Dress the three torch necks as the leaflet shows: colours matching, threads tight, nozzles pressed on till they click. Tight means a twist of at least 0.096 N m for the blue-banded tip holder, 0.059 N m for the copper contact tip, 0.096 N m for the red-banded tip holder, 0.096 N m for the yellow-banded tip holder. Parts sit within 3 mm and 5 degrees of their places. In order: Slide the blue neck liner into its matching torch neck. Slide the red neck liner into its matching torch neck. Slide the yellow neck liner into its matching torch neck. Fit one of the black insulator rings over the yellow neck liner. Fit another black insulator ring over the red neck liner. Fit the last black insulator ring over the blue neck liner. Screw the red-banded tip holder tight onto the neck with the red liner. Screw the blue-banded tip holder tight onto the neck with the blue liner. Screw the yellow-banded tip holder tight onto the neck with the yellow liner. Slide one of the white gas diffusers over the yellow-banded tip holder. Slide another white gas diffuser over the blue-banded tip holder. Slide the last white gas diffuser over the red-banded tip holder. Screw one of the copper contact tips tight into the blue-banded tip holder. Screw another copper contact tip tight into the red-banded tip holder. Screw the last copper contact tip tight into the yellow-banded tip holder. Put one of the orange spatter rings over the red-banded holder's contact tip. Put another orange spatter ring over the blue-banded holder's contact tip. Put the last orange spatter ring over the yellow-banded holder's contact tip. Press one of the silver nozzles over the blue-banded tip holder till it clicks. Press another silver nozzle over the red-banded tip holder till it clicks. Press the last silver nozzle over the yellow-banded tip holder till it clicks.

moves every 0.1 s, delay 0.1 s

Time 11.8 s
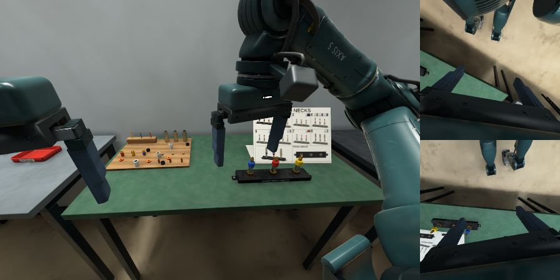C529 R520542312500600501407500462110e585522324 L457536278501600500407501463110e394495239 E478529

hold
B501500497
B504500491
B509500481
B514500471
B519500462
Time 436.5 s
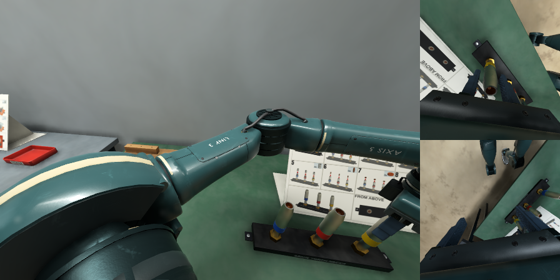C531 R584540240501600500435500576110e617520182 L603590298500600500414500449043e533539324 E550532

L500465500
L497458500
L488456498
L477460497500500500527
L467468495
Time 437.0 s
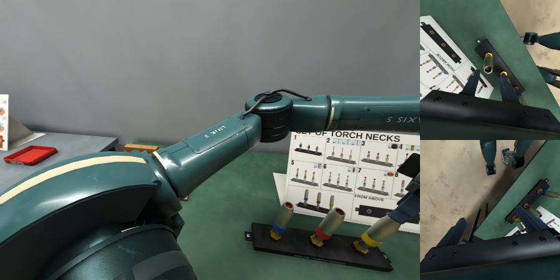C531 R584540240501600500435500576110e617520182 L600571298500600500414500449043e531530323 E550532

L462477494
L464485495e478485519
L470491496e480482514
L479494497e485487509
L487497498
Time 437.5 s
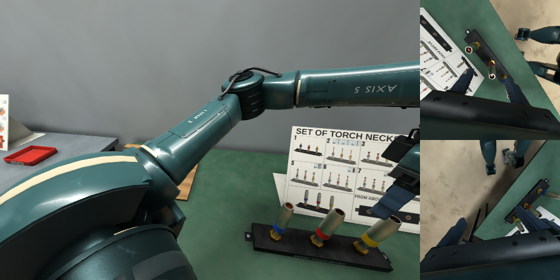C531 R584540240501600500435500576110e617520182 L583561295501600500414501450070e519521333 E550532

hold
L498499500
hold
L500500500
hold
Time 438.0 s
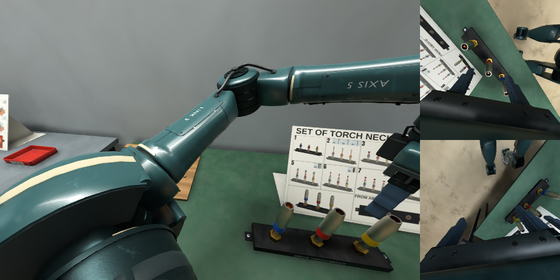C531 R584540240501600500435500576110e617520182 L581560295500600500414500450070e518521334 E550532

hold
hold
hold
hold
hold
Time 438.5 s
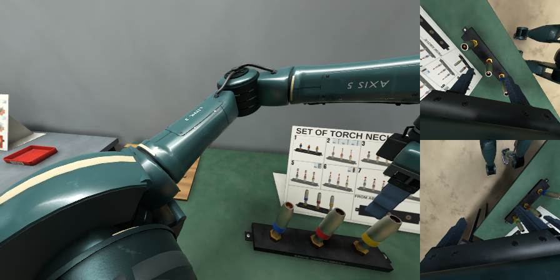C531 R584540240501600500435500576110e617520182 L581560295500600500414500450070e518521334 E550532

hold
hold
hold
hold
hold
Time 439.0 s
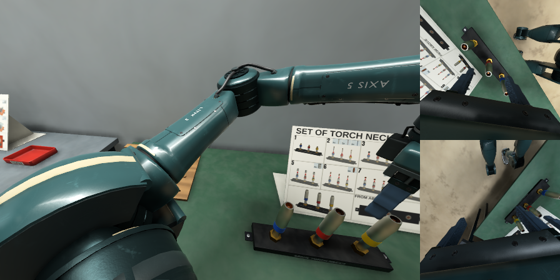C531 R584540240501600500435500576110e617520182 L581560295500600500414500450070e518521334 E550532

done
